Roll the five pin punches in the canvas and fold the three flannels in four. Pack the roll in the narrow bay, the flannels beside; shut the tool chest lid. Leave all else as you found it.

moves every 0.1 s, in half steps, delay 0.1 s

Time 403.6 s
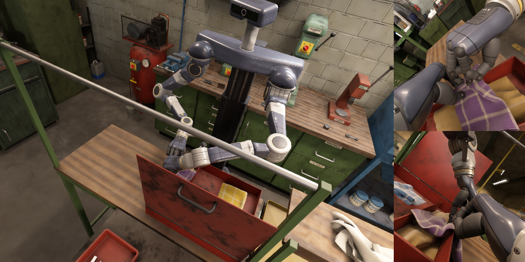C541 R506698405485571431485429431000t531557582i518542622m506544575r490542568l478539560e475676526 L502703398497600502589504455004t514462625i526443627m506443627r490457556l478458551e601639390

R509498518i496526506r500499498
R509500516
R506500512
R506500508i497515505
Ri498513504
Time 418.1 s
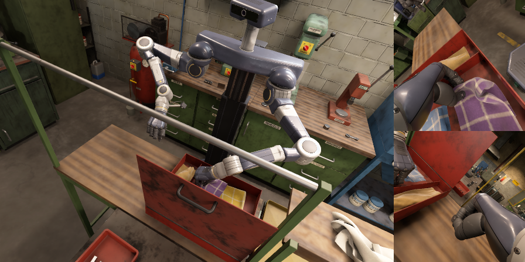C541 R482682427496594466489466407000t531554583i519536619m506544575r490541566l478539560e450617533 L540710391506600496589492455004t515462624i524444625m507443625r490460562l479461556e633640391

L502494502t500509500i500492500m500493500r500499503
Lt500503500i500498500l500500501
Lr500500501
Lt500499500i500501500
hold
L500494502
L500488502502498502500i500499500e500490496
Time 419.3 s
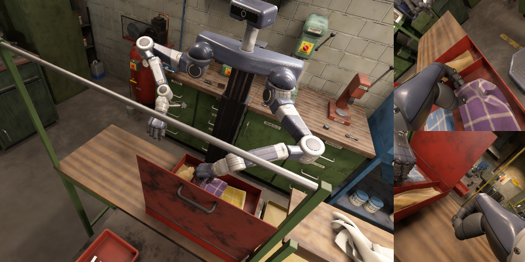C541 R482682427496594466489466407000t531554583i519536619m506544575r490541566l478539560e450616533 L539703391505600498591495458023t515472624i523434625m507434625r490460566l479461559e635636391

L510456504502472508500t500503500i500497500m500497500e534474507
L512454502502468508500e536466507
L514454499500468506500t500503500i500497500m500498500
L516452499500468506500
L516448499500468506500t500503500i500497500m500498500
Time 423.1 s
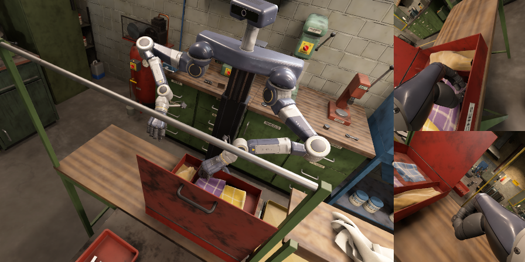C541 R482682427496594466489466407000t531554583i519536619m506544575r490541566l478539560e450617533 L544710404498600499597502522008t515465624i524442625m506442625r490460566l479461560e645639395

L506458494500498502500
L510446488498494504500t500504500i499496500m500496500e516462499
L515432477498490506500
L519420469496488510500
L521416465496488510500t500504500i500496500m500496500
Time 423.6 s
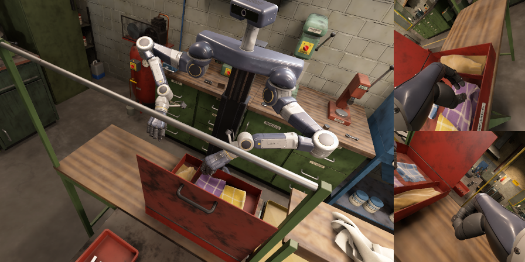C541 R482682427496594466489466407000t531554583i519536619m506544575r490541566l478539560e450617533 L546696399495600498596506527016t515469624i523438625m506438625r490460566l479461560e652628396

L519418467496490510500i500496500e535446517
L515434473498492508500t500504500i500496500m500496500e527454515
L511452482498492506500e519470513
L508476492e510486508
L504492498
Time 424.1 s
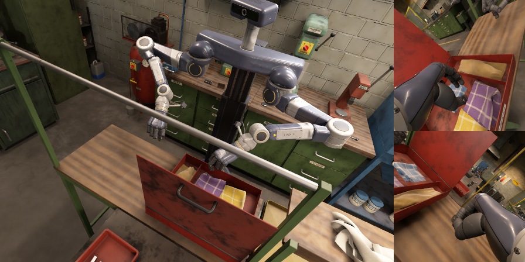C541 R482682427496594466489466407000t531554583i519536619m506544575r490541566l478539560e450617533 L550678392487599495592514535025t514473624i523433625m506433625r490460566l479461560e658618400

hold
hold
hold
hold
L500502502
hold
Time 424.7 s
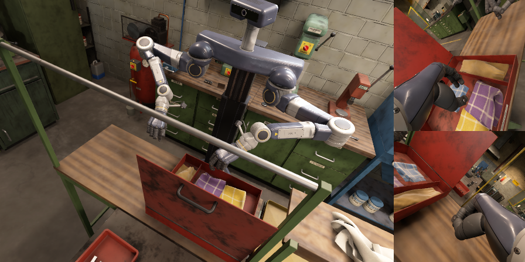C541 R482682427496594466489466407000t531554583i519536619m506544575r490541566l478539560e450617533 L550678392487599495592514535026t514474624i523433625m506433625r490460566l479461560e658618400

hold
hold
L506482490498494504500t501501500i500499500m500499500
L509462476496488506500t501503500i500497500m500497500
L515442461492482510500
L518426451490476512500t500504500i500496500m500497500
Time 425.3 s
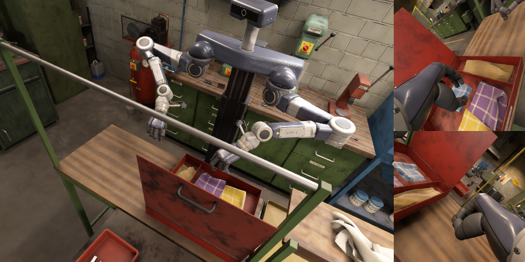C541 R482682427496594466489466407000t531554583i519536619m506544575r490541566l478539560e450617533 L551673388485598492590517541029t515475624i523431625m506431625r490460566l479461560e661617402

L520420445491474514500i500498500m500498500e523478521
L520420443489474514500t500504500i500497500m500497500e521478519
L520420443489474514500e515482515
L520420443491474514500t500503500i500496500m500496500e510484512
L518420441491474514500t500502500e504486506
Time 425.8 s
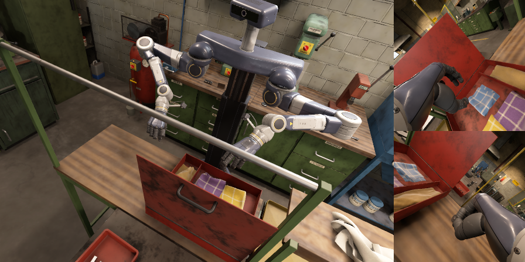C541 R482682427496594466489466407000t531554583i519536619m506544575r490541566l478539560e450616533 L556648370474594476572535560039t515480624i523426625m507426626r490460566l479461560e667612407

L518422439488474512500t500503500m500497500e500486502
L510428438488476510500t500502500e490484492
L501436432490478510500i500499500e477486483
L493444426490480508500e471486475
L487448426490482506500t500501500i500499500m500499500e463500467
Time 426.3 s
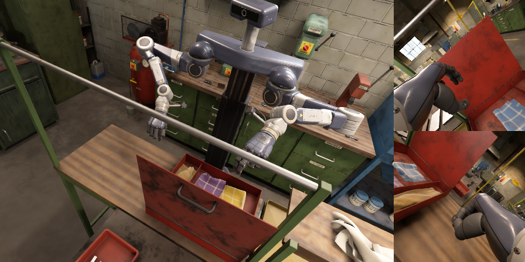C541 R482682427496594466489466407000t531554583i519536619m506544575r490541566l478539560e450617533 L558631353472589464555546570044t515483624i523424625m507423626r490460566l479461560e663607405

L487450424488484506500
L487452424488484506500t500501500i500499500e457510468
L487450424490482506500e451504468
L485456427490484506500e449496470
L482468437492490504500
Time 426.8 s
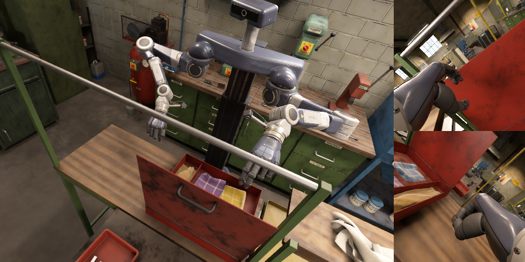C541 R482682426496594466489466407000t531554583i519536619m506544575r490541566l478539560e450616533 L553617329474583451539556573046t515484624i523423625m507422626r490460566l479461560e650608396

L480486449
L480498455
L480502457i500501500m500501500
L482506461e465500485
L483510467t500497500i500503500m500503500
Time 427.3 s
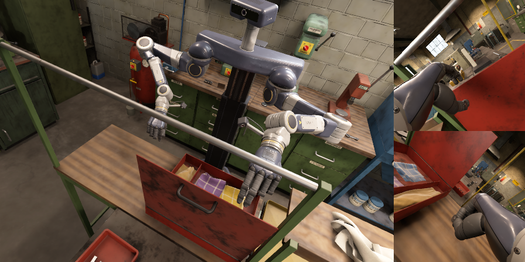C541 R482682427496594466489466407000t531554583i519536619m506544575r490541566l478539560e450617533 L548615316474582449538557573046t515484624i523423625m507423626r490460566l479461560e641608392

L489512478t501493499m500504499r500500499l500500499
L496518490t500497500i500503500m500503500r501500500l501500500
L500516496t500494499i500503500m500504499r500500499
L500512498t501486498i500507499m500507498r500500497l500500498
L502506500t500497500i500502500m500502500r499500500l500500499
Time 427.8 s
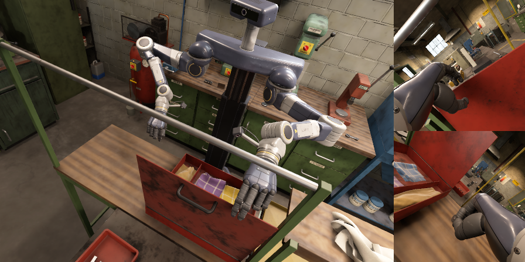C541 R482682427496594466489466407000t531554583i519536619m506544575r490541566l478539560e450617534 L545620311474582449538557573034t515477624i523427625m507428625r490460565l479461560e638611390

Lt500505501i500498500m500497501l500500501
Lr500500502
Ll500500501
hold
hold
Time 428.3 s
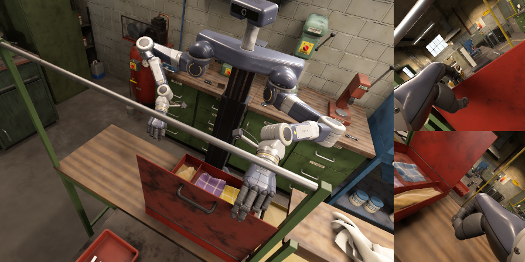C541 R482682427496594466489466407000t531554583i519536619m506544575r490541566l478539560e450617534 L545620311474582449538557573037t515479624i523427625m507427625r490460566l479461560e638611390

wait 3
Lt500495500i500504500m500505500
L502500502
Lt500495500i500504500m500505500e490528494
Lt500501500i500501500m499500500e484560491
Lt500493499i500503500m500504499r500500499l500500499e476572491
L500498502t500499500i500502500m500501500r500500501l501500500e468570493
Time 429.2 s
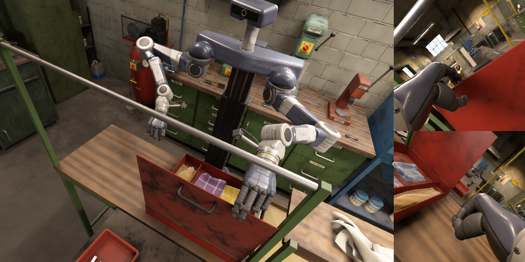C541 R482682427496594466489466407000t531554583i519536619m506544575r490541566l478539560e450616533 L545620311474582449538557573027t515474624i523431625m506432625r490460566l479461560e635621389

Lt500493499i500503500m500504499r500500499l500500499e464568495
Lt500502500i500501500m500499500r500500501l500500501e460562500
Le456560502
Le452556504
Le448554506
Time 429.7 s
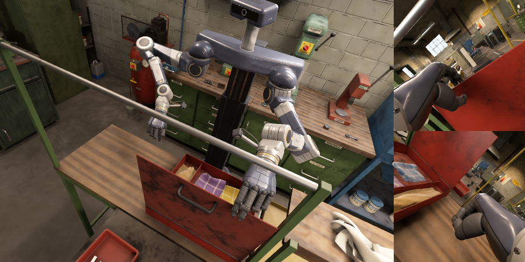C541 R482682427496594466489466407000t531554583i519536619m506544575r490541566l478539560e450617533 L545620311474582449538557573024t515473624i523434625m506433625r490460567l479461560e625638389

Ll500500499e446546508
Le444540512
Le443536514
Le441532514
Le439528516
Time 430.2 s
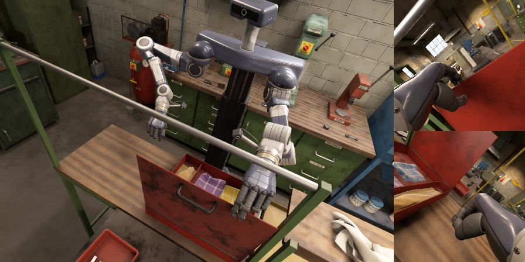C541 R482682427496594466489466407000t531554583i519536619m506544575r490541566l478539560e450617533 L545620311474582449538557573025t515473624i523434625m506433625r490460567l478461559e610650393

Le439522518
Le439516518
Le439512520
Lt500497500i500504500m500504500e445508520
L504500504
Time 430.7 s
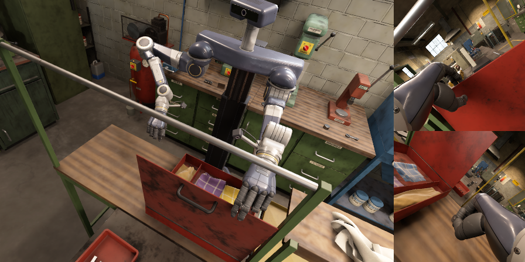C541 R482682427496594466489466407000t531554583i519536619m506544575r490541566l478539560e450617533 L545620311474582449538557573021t515472624i523436625m506435625r490460567l478461559e593654398

L504500506t500497500i500504500m500504500
L508496510t500497500m500503500
L511496518t500501500i500499500m500499500
L515498527t500493498i499504499m500503499r500500498l501500499
L519498535t501482494i499510497m499508496r500500497l501500497
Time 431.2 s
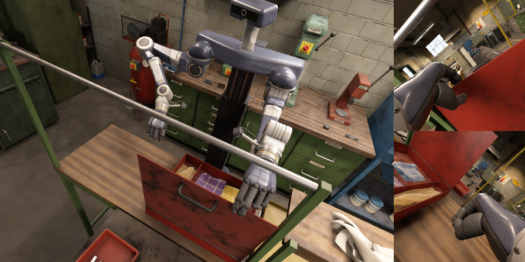C541 R482682426496594466489466407000t531554583i519536619m506544575r490541566l478539560e450617534 L547620315474582449538558573016t516468623i523437625m506437625r490460566l479461559e593656399

L524498541t503473489i498515495m499514494r500500497
L526498547r500500497l501500497
L526500549t501491497i499508498m500507498r500500497
L528504551t501494498i499507498r500500497l500500498
L530508555t500496499i499506498m500505498r500500497l500500498
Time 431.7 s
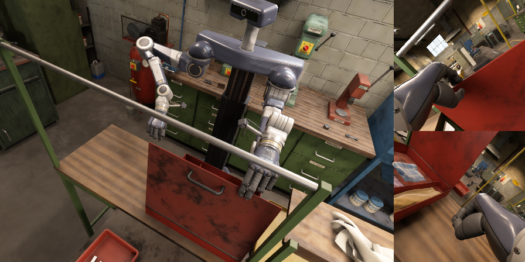C541 R482682427496594466489466407000t531554583i519536619m506544575r490541566l478539560e450617534 L553621327474582448537558572000t516458621i523443624m506443624r490460561l479461555e596662403

L532512557t500499500i499502499m500502499r500500497l500500498
L530514557500500500500t499503501i500501500m500501500r500499497l500499498
L528518555t499504501i500499500m500499500
L528522553500500500500t499503501i500501500m500500501l500499499
L530522553t500503502i500500501r499498500l500499500
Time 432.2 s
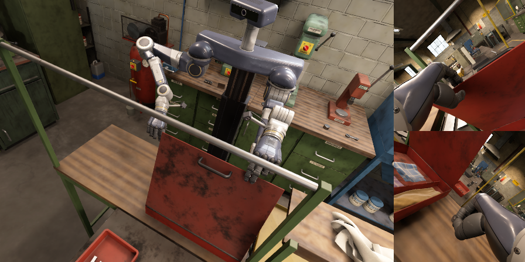C541 R482682427496594466489466407000t531554583i519536619m506544575r490541566l478539560e450617533 L561625342474581448537558572005t515462622i523443624m506442624r490459558l479460552e599671409

L528522553498500502500t500506502i501496501m500497501r500501505l500501504
L528524553r500501504
L528528553498500500500t500503501r500502504l501502504
L528530551496500500500r500500502l501501503
L526534549496500502500r500500502l500500502
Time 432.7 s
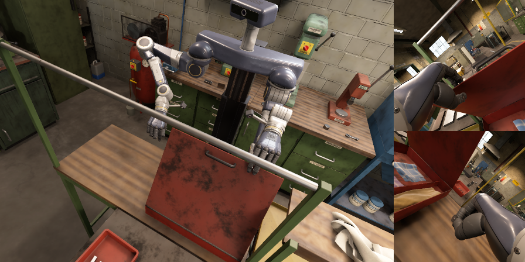C541 R482682427496594466489466407000t531554583i519536619m506544575r490541566l478539560e450617533 L568632356473579445536561570014t515468624i524439625m506439625r490461563l479462557e604682420

L526536547496500502500r500500502
L524538547496500502500r500500502l500500501
L524540545496500502500l500500501
L524542543494500504500r500499501
L524542541494500504500
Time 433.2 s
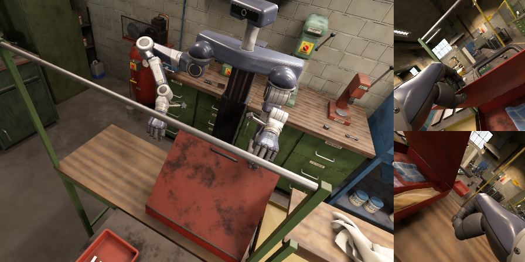C541 R482682427496594466489466407000t531554583i519536619m506544575r490541566l478539560e450617533 L574643369471576442534565568014t515468625i524439625m506439625r490460565l479461559e610692443

L522544539494500502500
L519544535494500502500t500498499
L517546533494500504500
L515546531492502504500
L515548531492502504500
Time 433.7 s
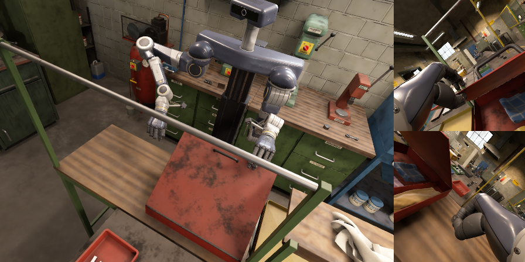C541 R482682427496594466489466407000t531554583i519536619m506544575r490541566l478539560e450617533 L579655378468571437533570563014t515468624i524439625m506439625r490460566l479461559e618693478

L515550529492500504500
L515548525492500504500
L513546524492500504500t500497499
L513546522492500504500t500497500
L513546520492500504500
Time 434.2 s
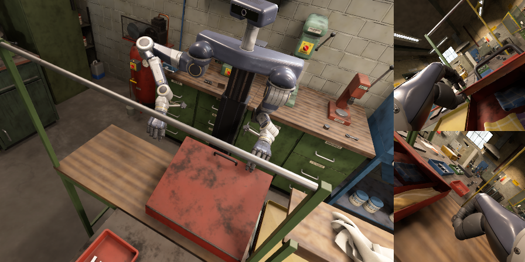C541 R482682427496594466489466407000t531554583i519536619m506544575r490541566l478539560e450617533 L582669385465565433530576558014t515468624i524439625m506439625r490460566l479461559e629680504

L513546516492500504500
L513542514492498504500
L510536512492498504500
L508530510
L504520506496500502500
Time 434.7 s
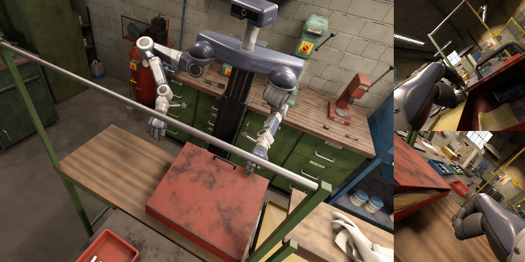C541 R482682427496594466489466407000t531554583i519536619m506544575r490541566l478539560e450617533 L585680388463560429527580553013t515467625i524439625m506439625r490460566l479461559e656669501

L502512504
L502506504498500500500
hold
Lt501498499
hold
hold
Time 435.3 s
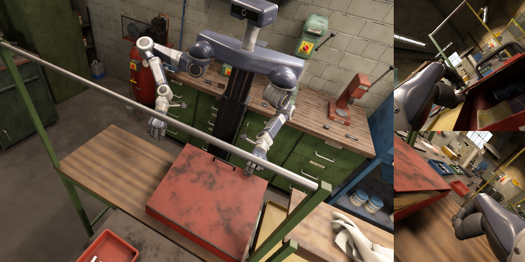C541 R482682427496594466489466407000t531554583i519536619m506544575r490541566l478539560e450617533 L585681388463559428527581552013t515467624i524439625m506439625r490460566l479461559e659667499

L502504502t500498499
L502510504498500500500
L504518506496500502500
L504524508496500502500
L504526506
L502524506498500502500t500498500
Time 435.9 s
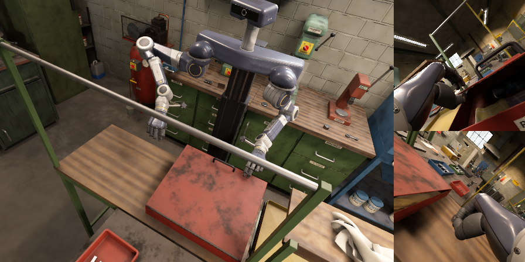C541 R482682427496594466489466407000t531554583i519536619m506544575r490541566l478539560e450617533 L585686389463557427526582550013t515467624i524439625m506439625r490460566l479461559e664666495

L502524506496500502500
L504522506
L504520504498500502500
L502518504498500502500
L502514504498500500500
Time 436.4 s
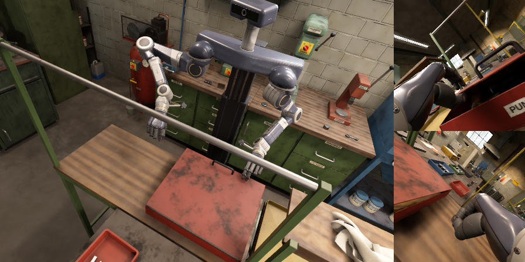C541 R482682427496594466489466407000t531554583i519536619m506544575r490541566l478539560e450617533 L586692390462554425525584548013t515467624i524439625m506439625r490460566l479461559e666665491

L502512502498500500500
L502510502
L502508502
Lt500499500
hold
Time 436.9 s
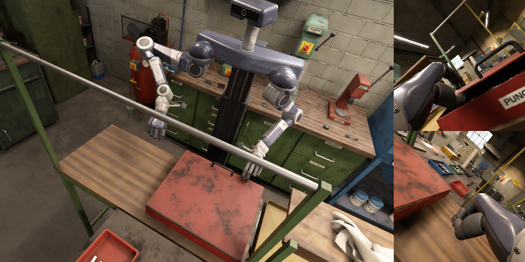C541 R482682427496594466489466407000t531554583i519536619m506544575r490541566l478539560e450617533 L586696390462553425525585547013t515467624i524439625m506439625r490460566l479461559e667666490

hold
L504500506
L504502510
L506504510
L506502510
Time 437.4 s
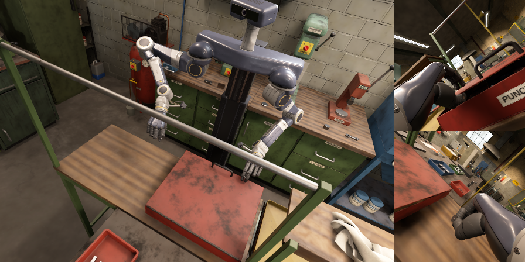C541 R482682427496594466489466407000t531554583i519536619m506544575r490541566l478539560e450617533 L586696391462553425525585547014t515468625i524439625m506439625r490460566l479461559e667665490

L504502510t500498499
L504500508t500497499
L504502508
L504502506
L504502506
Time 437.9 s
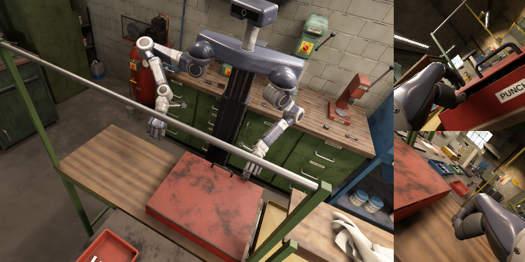C541 R482682427496594466489466407000t531554583i519536619m506544575r490541566l478539560e450617533 L587697393462553425525585547013t515467624i524439625m506439625r490460566l479461559e668664491

L504504506t500499500
L504504506
L502506506
L502506504t500502500
L502506504t500503501
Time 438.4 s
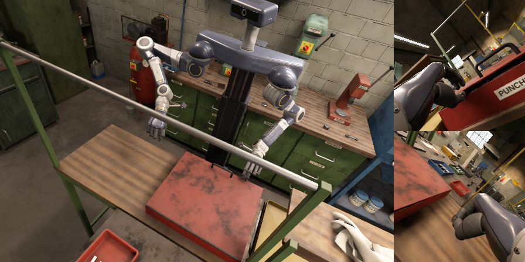C541 R482682427496594466489466407000t531554583i519536619m506544575r490541566l478539560e450617533 L588698394462553425525585547009t515463623i524439625m506439625r490460566l479461559e668663491

L502506506t500505501
L504508506500500500500t499506502
L506504506t500504501e506496494
L506500508t500501500
Lt500499500
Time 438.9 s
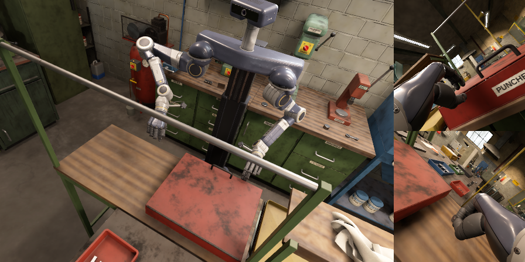C541 R482682427496594466489466407000t531554583i519536619m506544575r490541566l478539560e450617533 L589699396462553425525585547015t515468625i524439625m506439625r490460566l479461559e670662490

L502498504
hold
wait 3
L500500500
hold
hold
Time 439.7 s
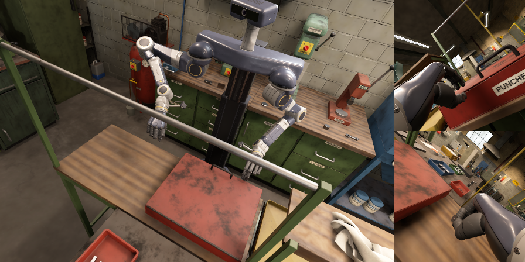C541 R482682427496594466489466407000t531554583i519536619m506544575r490541566l478539560e450617533 L589699396462553425525585547013t515467625i524439625m506439625r490460566l479461559e670662490

hold
R502494506 L506494504t500502499i500499500m500498500
R504490510 L510486510t500504499i500496500m500496500
R508484512 L515478515t500504500m500496500
R509478514 L519472517t500504500i500496500m500496500
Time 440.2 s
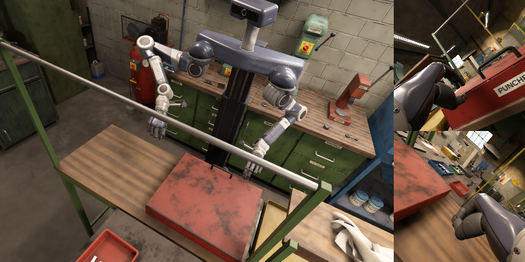C541 R483680428496594466489466407000t531554583i519536619m506544575r490541566l478539560e451615534 L590697398462553425525585547020t515470624i524436625m506436625r490460566l479461559e671659492

R509478516 L523466515t500507500i500493500m500493500
R509482514 L522462511t500504500i500496500m500496500
R506484512 L520462509t500511500i500490500m500490500
R504486510 L520462507t500504500i500496500m500496500
R504488508 L520460505t500511500i500490500m500490500
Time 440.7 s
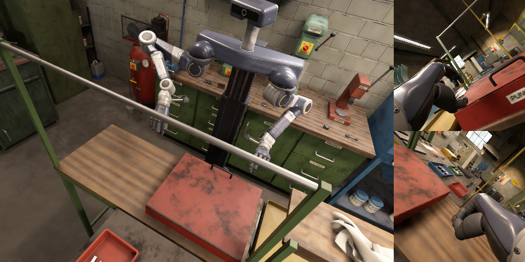C541 R484675431496594466489466407000t531554583i519536619m506544575r490541566l478539560e452609537 L596686401462553425525585547040t515481624i524425625m506425625r490460566l479461559e675648496

R504488508 L520456505498500502500t500503500i500497500m500497500e467478565
R506488508 L522456505t500510500i500490500m500490500e416496611
R504488510 L524460505t500503500i500497500m500497500e400502606
R502490510 L520468505t500510500i500490500m500490500e421502571
R504492506 L516478503t501516500i500485500m500485500e448500542
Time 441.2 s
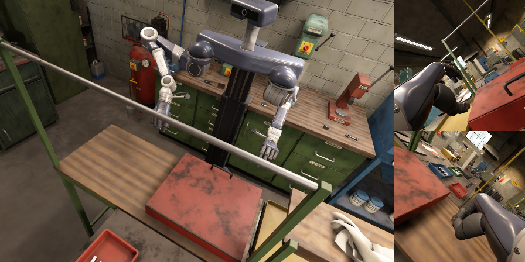C541 R485672434496594466489466407000t531554583i519536619m506544575r490541566l478539560e454606539 L601675402462552424524585547059t514490624i524416626m506416625r490460566l479461559e658645517

L510490500502500500500t501520499i499482500m500478500e473500519
Lt500517498e492500506
L502500500i500493499
Li500496499
Lm500499500
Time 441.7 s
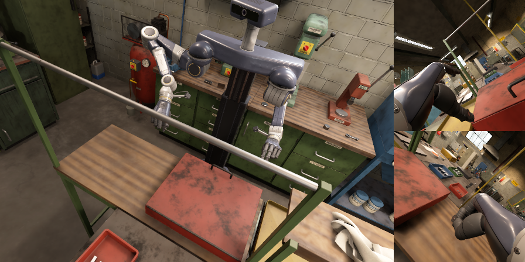C541 R485672434496594466489466407000t531554583i519536619m506544575r490541566l478539560e454605540 L603674402462553424524585547096t515512623i524396625m506394625r490460566l479461559e654645520

hold
R500500500
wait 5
R500498500
hold
hold
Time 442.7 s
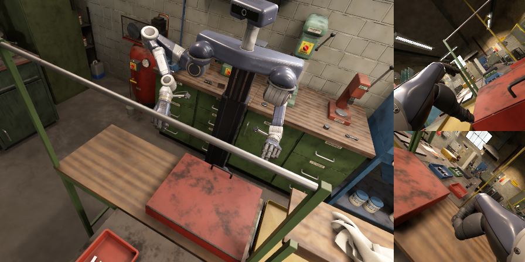C541 R485672433496594466489466407000t531554583i519536619m506544575r490541566l478539560e454605540 L603674402462553424524585547096t515513623i523394624m506394625r490460566l479461559e654645520

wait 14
Rt492490500i498513505
Rt493489512i497526508m500500509r500499503
Rt493477532i496546510m499512532r500499521l500497512
Rt490450541i500563507m498541547r498523548l499508536
Rt489444527i502543498m499554537r496559550l495540546
Rt491461509i502521496m499544516r498559530l493561530
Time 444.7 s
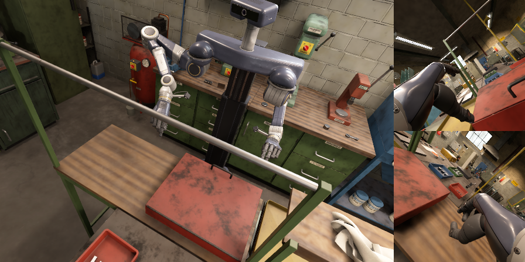C541 R485672433496594466489466407062t521510625i518593628m504580623r488563616l477548598e454605540 L603674402462553424524585547096t515513623i523394624m506394625r490460566l479461559e654645520

Rt494480499i503513497m500523502l496554505
Rt498491498m500512500r501516498l499524495
Rr500509498l500511495
Rr500506499
hold
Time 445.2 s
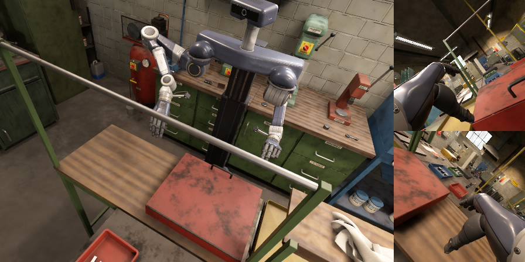C541 R485672433496594466489466407096t515488623i521604625m504606625r487606622l472603603e454605540 L603674402462553424524585547096t515513623i523394624m506394625r490460566l479461559e654645520

hold
hold
hold
hold
hold
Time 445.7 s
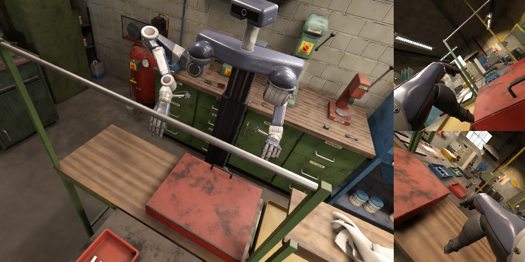C541 R485672433496594466489466407096t515487623i521604625m504606625r487607622l472604602e454605540 L603674402462553424524585547096t515513623i523394624m506394625r490460566l479461559e654645520

hold
hold
